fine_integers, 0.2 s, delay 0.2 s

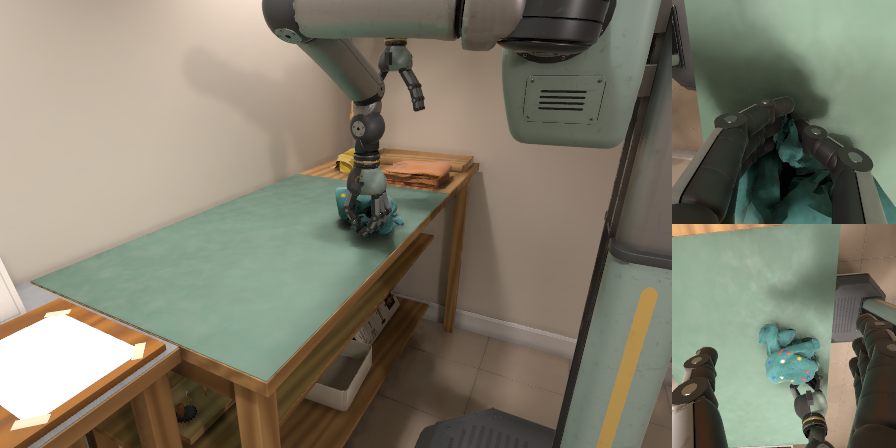R 469 -289 1103, 0 0 -100, -100 0 0, 126, tips 0 -75 145, 23 74 147, 0 74 147, -23 74 147. L 417 -6 846, 0 0 -100, 100 9 0, 7, tips 0 16 146, 23 0 146, 0 -9 148, -23 -16 147. Base. Camera 34 819 1207, 46 -81 -36, -87 -49 -1
46919,-28885,110305,22171,-22243,-19,12610,0,-7533,14508,2303,7364,14674,0,7364,14674,-2303,7364,14674,41715,-580,84583,-21219,-23142,-51,743,0,1625,14574,2303,-6,14645,0,-888,14786,-2303,-1605,14659,0,0,0

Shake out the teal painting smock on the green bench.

46908,-28878,110308,22168,-22240,-11,12610,0,-7528,14510,2303,7360,14675,0,7360,14675,-2303,7360,14675,41786,-516,85056,-21214,-23146,-53,0,0,1474,14527,2303,7,14646,0,-582,14659,-2303,-843,14670,10,14,4
